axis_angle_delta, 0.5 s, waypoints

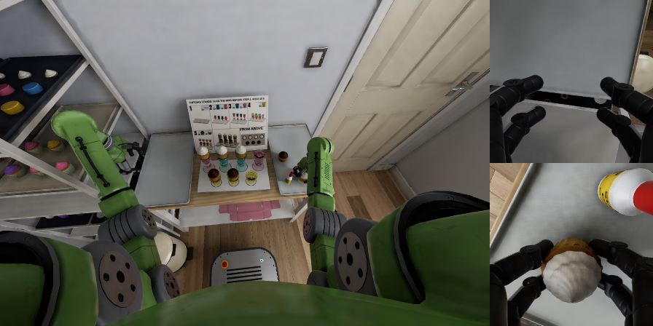R 477 -347 36, 4 -6 -100, 79 61 0, 34, tips 19 -25 146, 18 25 147, -18 25 146, -18 -24 146. L 510 406 229, 21 0 -98, -98 0 -21, 57, tips 18 36 147, 18 -36 147, -18 -36 147, -18 36 147. Base. Camera 103 -6 781, 54 -5 -84, -9 -100 0

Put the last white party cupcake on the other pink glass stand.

right position: 2.7 0.7 10.5; rotation: -0.03 -0.03 1.00 2.4; gripper: 1.9; thumb: 0.0 0.5 -0.1; index: 0.0 -0.9 -0.2; middle: 0.0 -0.8 -0.2; ring: 0.0 0.9 -0.3
left position: 0.0 0.0 0.0; gripper: 5.7; index: 0.0 -0.1 -0.1; middle: 0.0 0.0 0.0; ring: 0.0 0.1 0.0
base: 0.0 0.0 0.0
